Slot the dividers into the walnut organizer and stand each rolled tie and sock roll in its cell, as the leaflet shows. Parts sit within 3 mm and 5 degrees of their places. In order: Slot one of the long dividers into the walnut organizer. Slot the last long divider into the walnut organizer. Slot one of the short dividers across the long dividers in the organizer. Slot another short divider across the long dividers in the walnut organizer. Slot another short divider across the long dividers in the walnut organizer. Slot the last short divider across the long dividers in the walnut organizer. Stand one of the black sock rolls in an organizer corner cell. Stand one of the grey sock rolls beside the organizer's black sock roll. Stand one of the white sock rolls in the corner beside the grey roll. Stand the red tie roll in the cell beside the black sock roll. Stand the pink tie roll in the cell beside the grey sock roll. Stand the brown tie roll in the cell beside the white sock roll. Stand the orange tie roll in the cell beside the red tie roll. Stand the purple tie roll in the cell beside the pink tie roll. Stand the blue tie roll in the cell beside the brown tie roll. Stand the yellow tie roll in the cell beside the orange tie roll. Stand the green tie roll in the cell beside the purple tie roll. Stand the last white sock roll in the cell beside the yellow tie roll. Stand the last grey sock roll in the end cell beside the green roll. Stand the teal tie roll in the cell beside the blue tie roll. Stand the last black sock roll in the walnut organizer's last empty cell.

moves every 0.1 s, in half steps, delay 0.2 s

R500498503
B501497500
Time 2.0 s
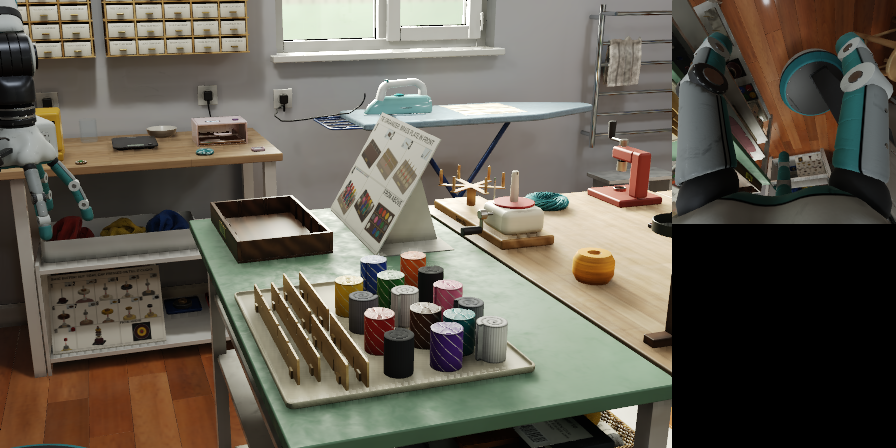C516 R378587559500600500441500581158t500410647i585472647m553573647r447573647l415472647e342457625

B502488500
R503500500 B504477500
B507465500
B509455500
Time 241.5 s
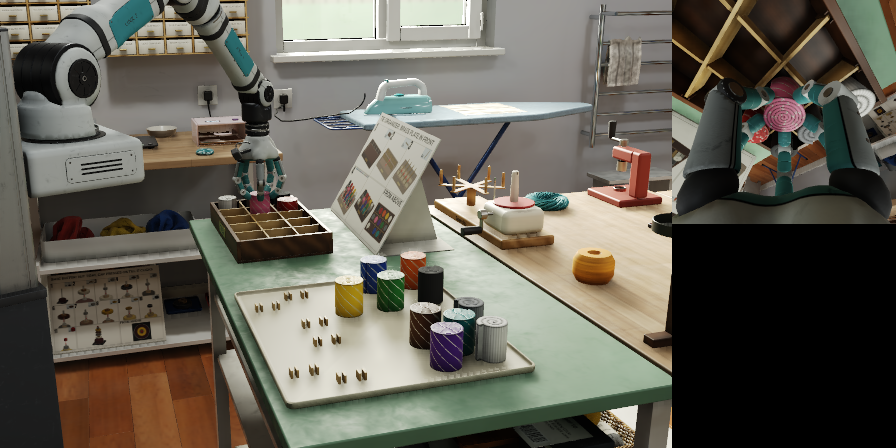C516 R452625745500600500484500599047t500469646i529491646m519525646r481527646l469490646e416496677

R500508497
R500508497
R500508497
R499506498
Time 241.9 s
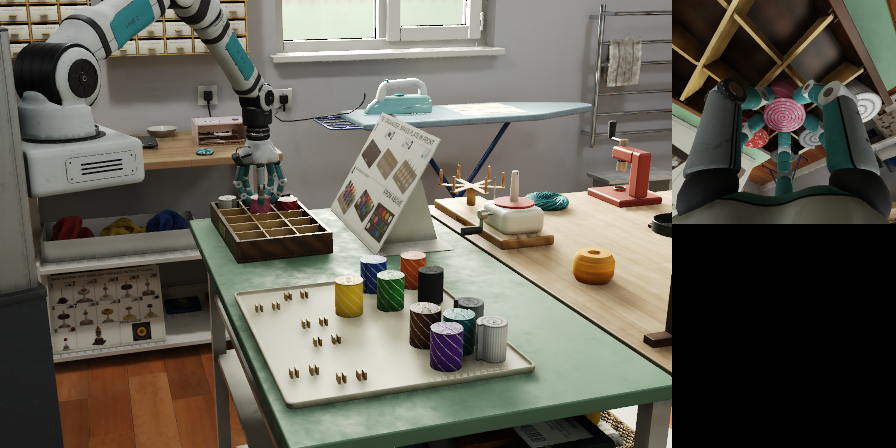C516 R452628745500600500484500599047t500469646i529491646m519525646r481527646l469490646e416498678

R499504498
R499504496
R499504496
R500504497
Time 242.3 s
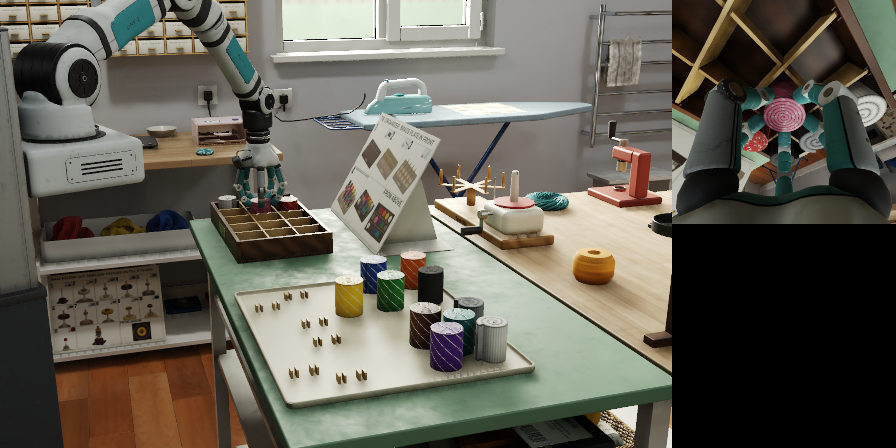C516 R453630746500600500484500599047t500469646i529491646m519525646r481527646l469490646e417499678

R500504500
R500498497
hold
hold
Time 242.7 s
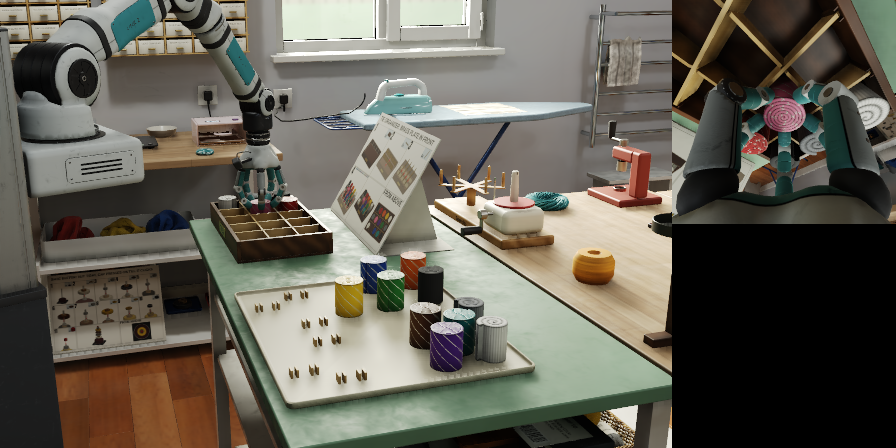C516 R453631745500600500484500599047t500469646i529491646m519525646r482527646l469490646e417500678

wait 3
Rt500506498i492504497m494492497r506491496l509504497
Rt500501499i498501499m499498499r501498499l502501499
Rt500499500i501500500m500501500r500501500l499500500
R499498498
Rt500499500m500501500r499500500l499500500
Ri501500500r499500500
Rt500498500i502499500m501502500r499502500l498499500
hold
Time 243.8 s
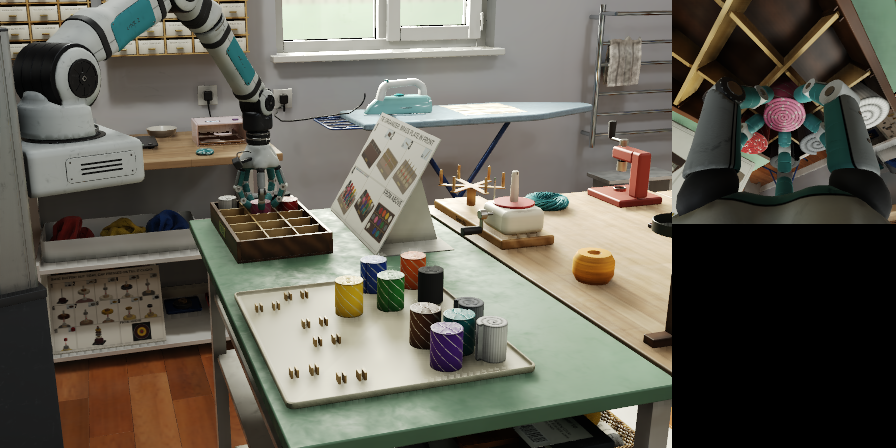C516 R453631745500600500484500599052t500467646i531490647m520527646r480528646l467489647e417500678

Rm501501500r500501500
Rt500499500i503499500m501501500
Rt500499500m501501500r499500500
Rt500499500
Rm500501500
hold
Rt500499500
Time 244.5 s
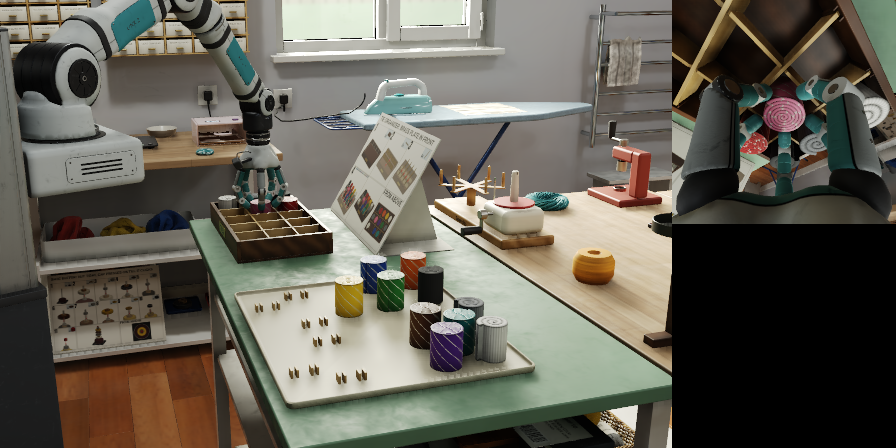C516 R453631746500600500484500599057t500464646i535489647m521529646r479530646l465488647e417500678

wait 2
R499480496
R501460492
R508446477
R517444458t500499500i501500500m501501500r499501500l499500500
R531456433500506500500
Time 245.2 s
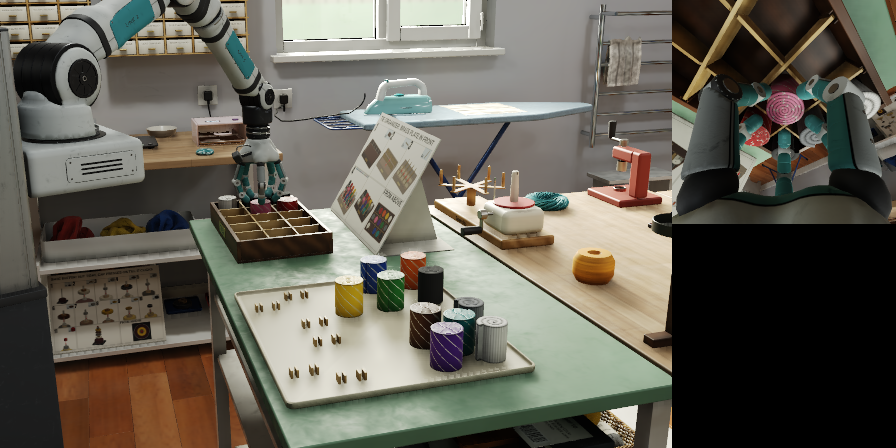C516 R453626745500600500484500599057t500463646i535489647m521529646r479530646l465488647e416497677

R540472412500512500500m501501500l499500500
R545484401500514500500
R546490400500516500500
R546494400500516500500
